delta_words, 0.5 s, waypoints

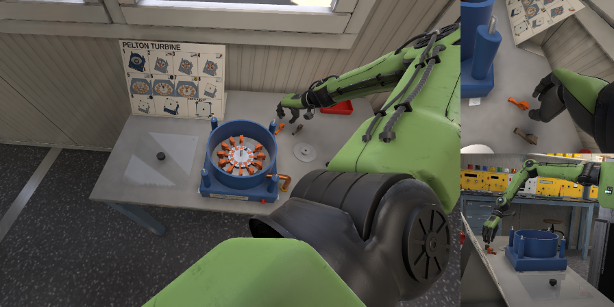R 231 602 558, 9 99 8, -70 1 71, 28, tips 15 25 125, 24 69 125, 6 69 125, -10 40 66. Base. Head -37 57. Camera 675, 0 84 54, 100 0 0

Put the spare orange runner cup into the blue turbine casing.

R left 11 up 3 away 2 tipaway 0 open 1t499500500i500500500m500499500r500500500 B500500500
